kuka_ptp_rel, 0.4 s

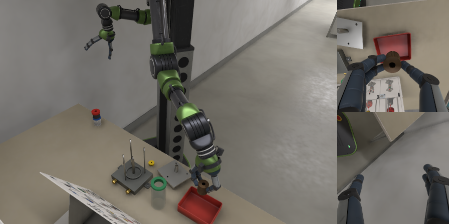R joints 0 -40 142 0 -111 0, 269 -220 273, 52 0 -85, 85 0 52, 126, tips 0 -75 146, 12 74 147, -12 74 147. L joints 86 16 73 -19 -53 -149, 90 765 155, 0 -1 -100, -34 94 -1, 29, tips 0 24 145, 12 -23 146, -12 -22 146. Torso joints 816. Base. Camera 442 1222 882, -33 -73 -59, -92 38 4

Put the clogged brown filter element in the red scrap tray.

L: PTP_REL {A1 -0.05, A2 0.55, A3 -2.85, A4 -0.74, A5 2.14, A6 1.13}
L: GRIP(14.1)
L: SET_index({index_x 0.0, index_y 1.0, index_z -1.0})
